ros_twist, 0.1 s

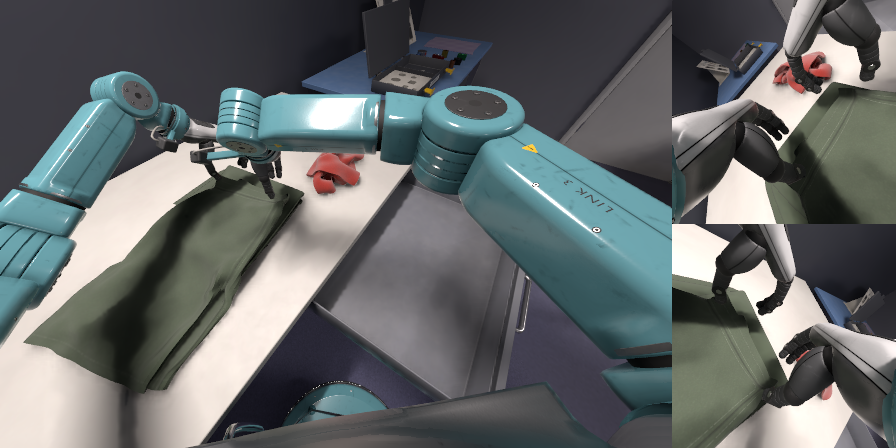R 603 83 902, -2 0 -100, 100 -7 -2, 54, tips 15 12 125, 21 81 126, 4 82 125. L 671 191 902, -1 1 -100, -66 75 2, 54, tips 15 -12 125, 21 -82 126, 4 -81 125. Base. Head -8 52. Camera 182 -10 1261, 61 -8 -79, -14 -99 0

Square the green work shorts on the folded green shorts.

right_twist: {linear: {x: 0.056, y: -0.003, z: -0.063}, angular: {x: 0.03, y: 0.22, z: -0.07}}
right_gripper: {position: 0.054}
right_thumb: {thumb_x: 0.000, thumb_y: 0.000, thumb_z: 0.000}
right_index: {index_x: 0.000, index_y: 0.000, index_z: 0.000}
right_middle: {middle_x: 0.000, middle_y: 0.000, middle_z: 0.000}
left_twist: {linear: {x: 0.018, y: -0.041, z: -0.064}, angular: {x: 0.12, y: 0.14, z: 0.02}}
left_gripper: {position: 0.055}
left_thumb: {thumb_x: 0.000, thumb_y: 0.000, thumb_z: 0.000}
left_index: {index_x: 0.000, index_y: 0.000, index_z: 0.000}
left_middle: {middle_x: 0.000, middle_y: 0.000, middle_z: 0.000}
cmd_vel: {linear: {x: 0.002, y: -0.002}, angular: {z: -0.01}}
head: {pan: 0.00, tilt: 0.00}
